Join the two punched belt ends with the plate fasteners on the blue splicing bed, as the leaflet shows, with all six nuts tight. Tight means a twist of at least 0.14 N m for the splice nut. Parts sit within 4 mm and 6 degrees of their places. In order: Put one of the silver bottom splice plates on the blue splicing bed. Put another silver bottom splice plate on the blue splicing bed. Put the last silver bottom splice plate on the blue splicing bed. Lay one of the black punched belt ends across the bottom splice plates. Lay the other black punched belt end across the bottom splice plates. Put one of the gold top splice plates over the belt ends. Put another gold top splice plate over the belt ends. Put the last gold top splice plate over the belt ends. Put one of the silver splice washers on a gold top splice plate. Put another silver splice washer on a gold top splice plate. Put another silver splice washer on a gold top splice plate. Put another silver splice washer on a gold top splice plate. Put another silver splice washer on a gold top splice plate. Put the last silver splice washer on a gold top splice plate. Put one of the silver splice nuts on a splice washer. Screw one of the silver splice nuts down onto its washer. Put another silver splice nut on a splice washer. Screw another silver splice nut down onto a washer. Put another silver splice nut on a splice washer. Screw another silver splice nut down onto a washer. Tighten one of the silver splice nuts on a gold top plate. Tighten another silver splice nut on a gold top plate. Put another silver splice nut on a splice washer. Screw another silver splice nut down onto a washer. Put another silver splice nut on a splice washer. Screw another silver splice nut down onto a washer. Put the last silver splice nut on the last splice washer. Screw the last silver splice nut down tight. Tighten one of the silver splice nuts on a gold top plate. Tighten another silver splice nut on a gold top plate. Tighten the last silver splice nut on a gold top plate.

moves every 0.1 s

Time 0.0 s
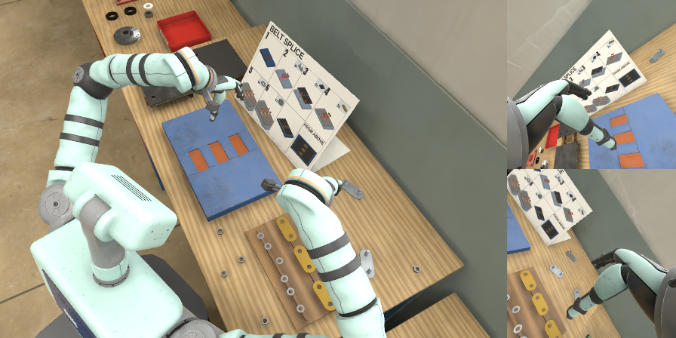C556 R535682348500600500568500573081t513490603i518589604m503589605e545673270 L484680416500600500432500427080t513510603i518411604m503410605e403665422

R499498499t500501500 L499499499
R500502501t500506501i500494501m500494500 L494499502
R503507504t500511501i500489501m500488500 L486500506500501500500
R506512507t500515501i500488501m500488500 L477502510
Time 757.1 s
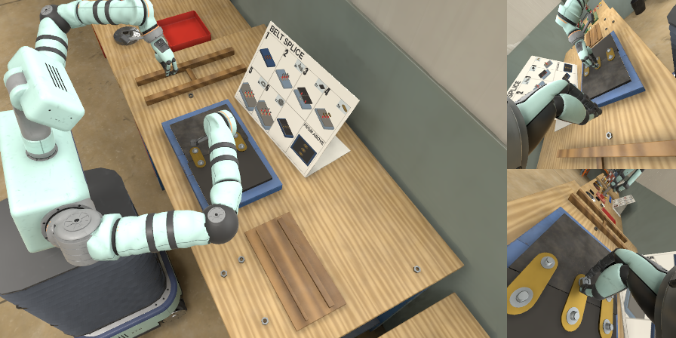C556 R470744439501600498488502599005t512526604i514551606m505537555e480697344 L431721491499600500422499563000t511460602i518463604m503459605e344689516

R499499498501552500500
R499498498501552500500t503510497m500501498
R498498498501552499500
R498499499501552499500
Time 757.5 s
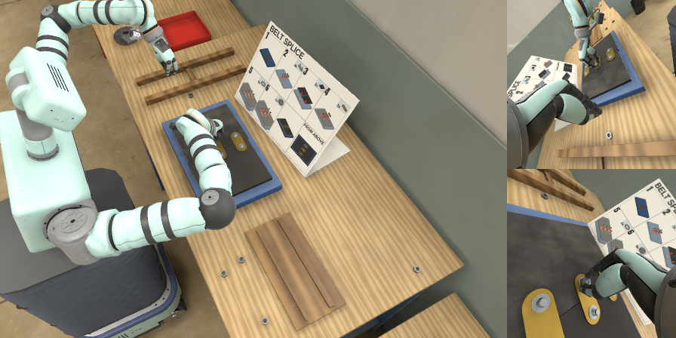C556 R470744439499600499554501584005t512527604i514551606m506538554e478687350 L431721491499600500422499563000t511460602i518463604m503459605e344689516

R498498499500552499500
R499498499500552499500
R499498499499552499500
R498498499499548499500
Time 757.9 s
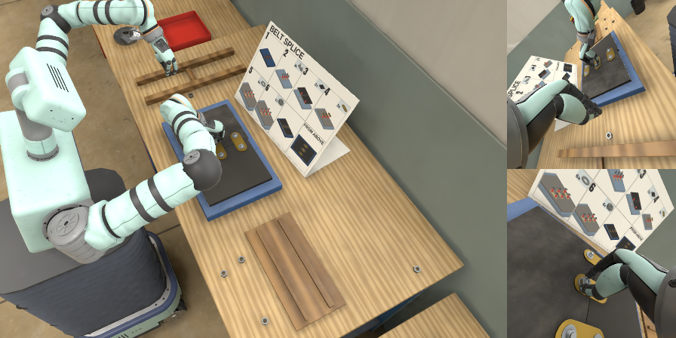C556 R470744439499600500599501511006t512527604i514551606m506538553e469676368 L431721491499600500422499563000t511460602i518463604m503459605e344689516

R498498499500539499500
R498498499500526499500
R498498499500512500500
Rt503509498
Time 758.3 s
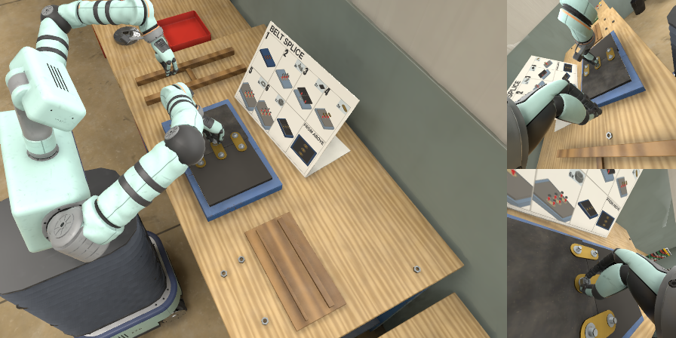C556 R470744439500600500596500471005t512527604i514552606m506538553e461671378 L431721491499600500422499563000t511460602i518463604m503459605e344689516

hold
hold
Rt502505499i501492498
R499499499t500501500i500499500
Rt500499500i500501500
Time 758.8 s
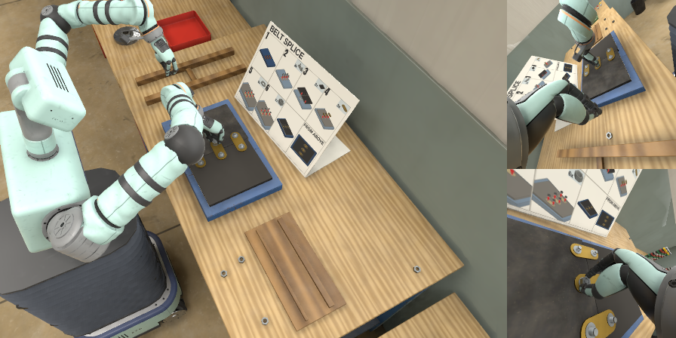C556 R470744439500600500595500470007t513526605i514553606m506538553e461671378 L431721491499600500422499563000t511460602i518463604m503459605e344689516

R499499498t500498500i500501500
Rt500498500i500502500
Rt500497500
Rt500493500i500508499m500499502
Rt500493500m500499506
Rt500495500i499506499m500498506
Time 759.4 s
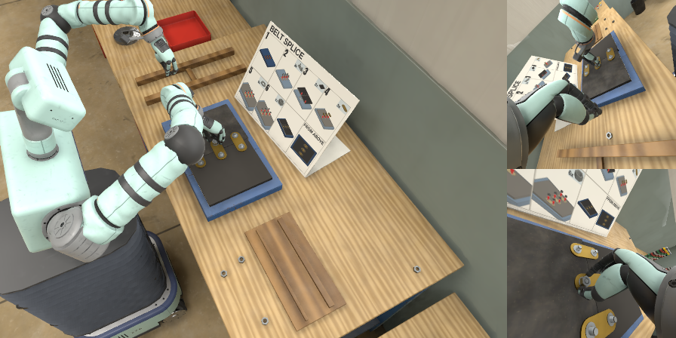C556 R470744439500600500595500470016t513520605i514559606m506537555e461671378 L431721491499600500422499563000t511460602i518463604m503459605e344689516

Ri499502500m500499506
Rm500500504
hold
R500499499500496500500m500501502
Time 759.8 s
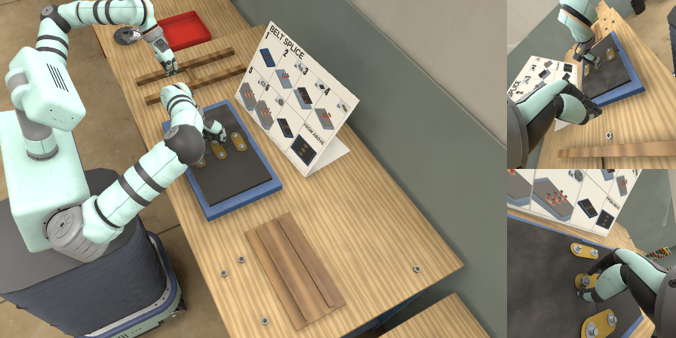C556 R470744439500600500595500470019t513518605i513562606m506536561e461671378 L431721491499600500422499563000t511460602i518463604m503459605e344689516

R500499499500484500500
R499498498500471500500
R499498497500460500500
R500499498500452500500
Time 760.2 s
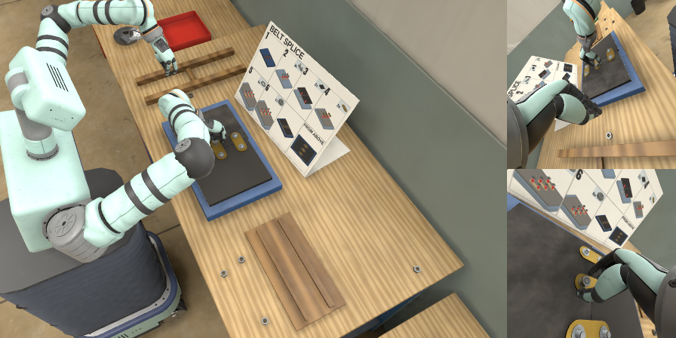C556 R470744439500600499600500502019t513518605i513562606m506537562e469675369 L431721491499600500422499563000t511460602i518463604m503459605e344689516

R500499499501449500500
R500499499501448500500
R500498498501448501500
R499498498500448501500
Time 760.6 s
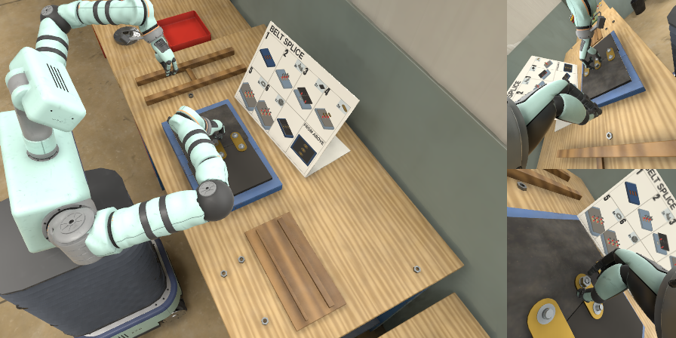C556 R470744439500600499563501578019t513518605i513562606m506537562e478688350 L431721491499600500422499563000t511460602i518463604m503459605e344689516

R499499499501448500500
R500499500501448501500
R501499499501448501500
R500498499501448501500
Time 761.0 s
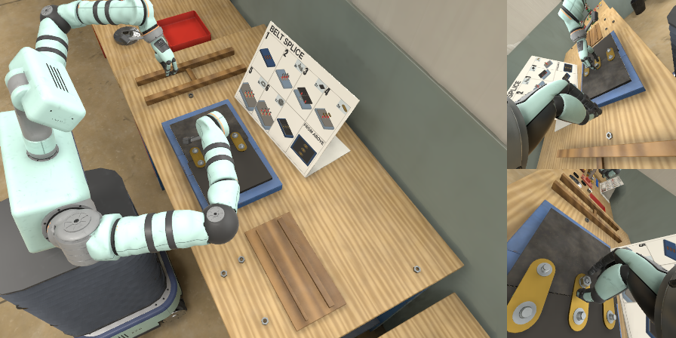C556 R470744438501600499488501599019t513518605i513562606m506537562e480698343 L431721491499600500422499563000t511460602i518463604m503459605e344689516

R500498500500449502500
R499499500500448502500
R498499499500448501500
R498498499500452501500
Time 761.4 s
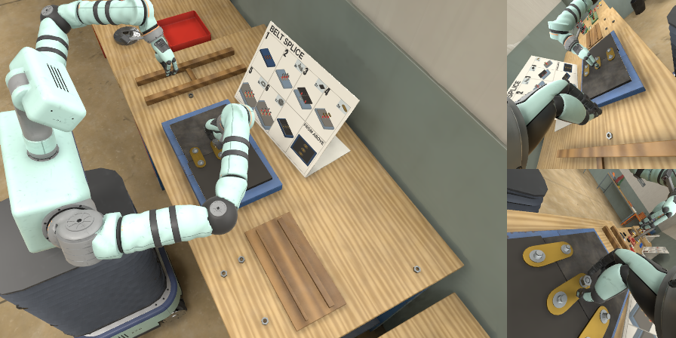C556 R471744438501600500421501561019t513518605i513562606m506537562e478706355 L431721491499600500422499563000t511460602i518463604m503459605e344689516

R498498500500461501500
R498498500500473500500
R498499499499486500500
hold
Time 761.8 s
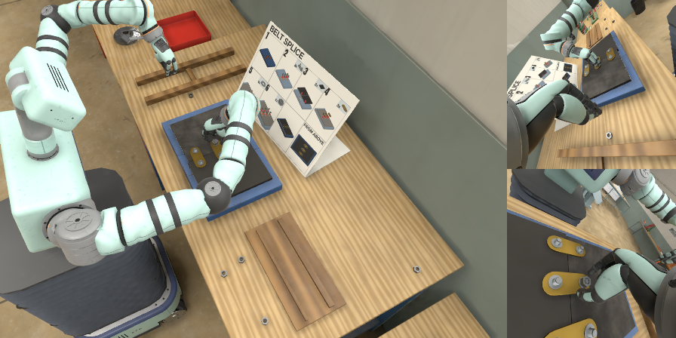C556 R470744439500600500403500523019t513518605i513562606m506537562e475706366 L431721491499600500422499563000t511460602i518463604m503459605e344689516

hold
hold
hold
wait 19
Rt500502500i500497500
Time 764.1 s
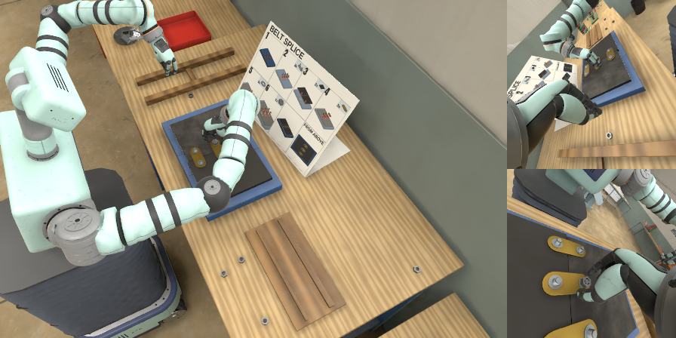C556 R470744439500600500403500523019t513518605i513562606m506537562e474706367 L431721491499600500422499563000t511460602i518463604m503459605e344689516

Rt500505500i500494500
Rt500505500i500493500
Rt500505500i500493500
Rt500505500i500493500
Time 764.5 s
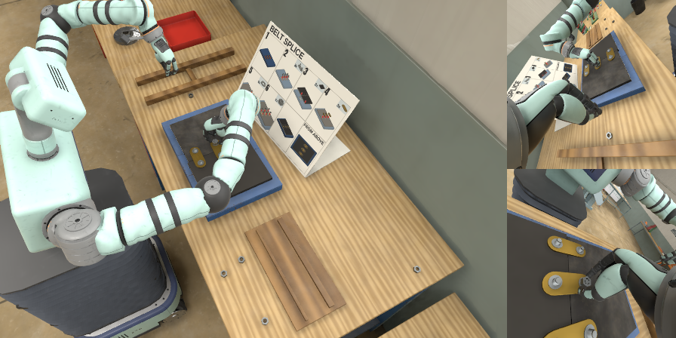C556 R470744439500600500403500523011t513522605i513555606m506537562e474706367 L431721491499600500422499563000t511460602i518463604m503459605e344689516

Rt500504500i501493500
Rt500505500i501496500
Rt500501500i501496499
Rt500505498i501492497m500500499
Rt501509497i502488496m500500497
R500498498501501500500t501511496i502487495
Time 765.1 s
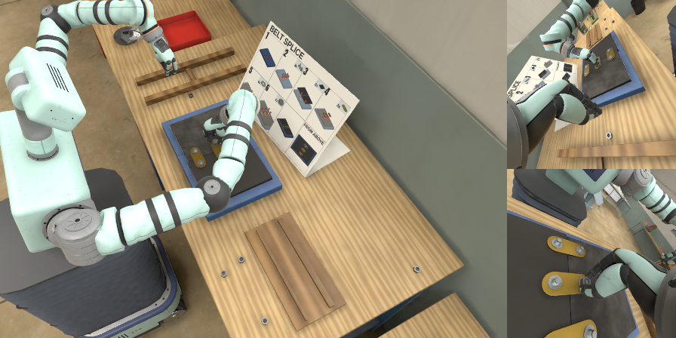C556 R470744439500600500403500523006t513525605i513551606m506537562e474706367 L431721491499600500422499563000t511460602i518463604m503459605e344689516

R500498498501510500500m500500497
R499498498500522500500t501510497m500500497
R500498498500535499500
R500498498500546500500m500500497e510496462
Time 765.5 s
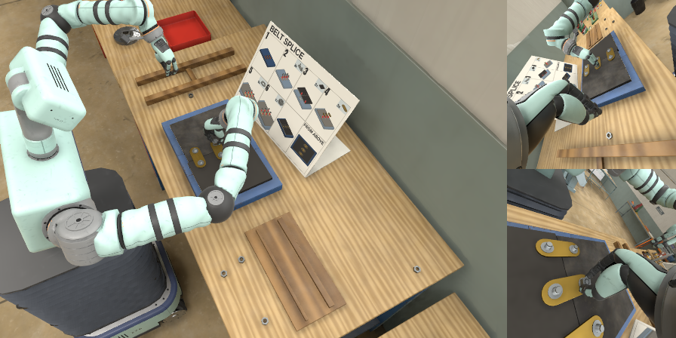C556 R470744439501600500415501552006t512526604i513550605m506537558e477707358 L431721491499600500422499563000t511460602i518463604m503459605e344689516

R500498498500551500500
R500498498501552500500
R500498498501552500500m500500498
R500498498501552500500
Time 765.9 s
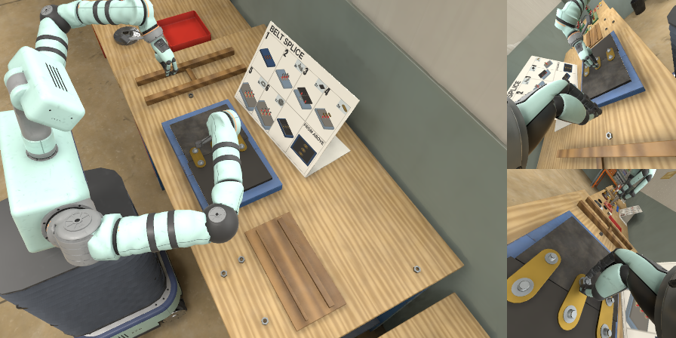C556 R470744439500600498476502597006t512526604i513551605m506537555e480699344 L431721491499600500422499563000t511460602i518463604m503459605e344689516

R499498498501552500500
R499498498501552500500t503510497m500501498
R499498498501552500500
R498498498501552499500
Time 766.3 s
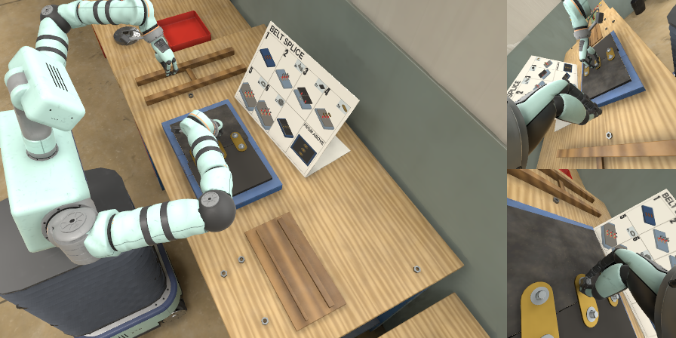C556 R470744439499600499552501585006t513526604i513551606m506538553e478687348 L431721491499600500422499563000t511460602i518463604m503459605e344689516

R498498499500552499500
R498498499500552499500
R498498499500553499500
R498498499499552499500
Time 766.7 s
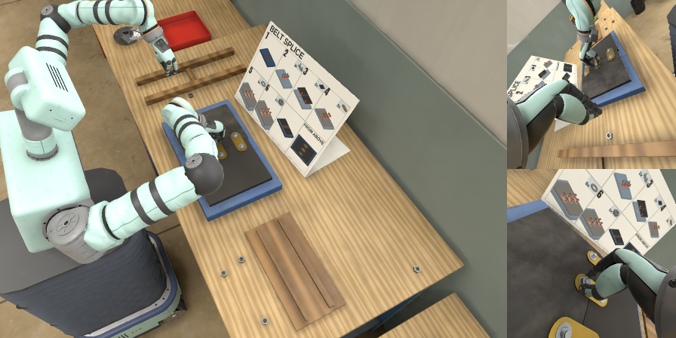C556 R470745439499600500597501522006t513526604i513551606m506538553e470676366 L431721491498600500422499563000t511460602i518463604m503459605e344689516

R498498499499544499500
R498498499500534499500
R498498499500520499500
R498498499500508499500
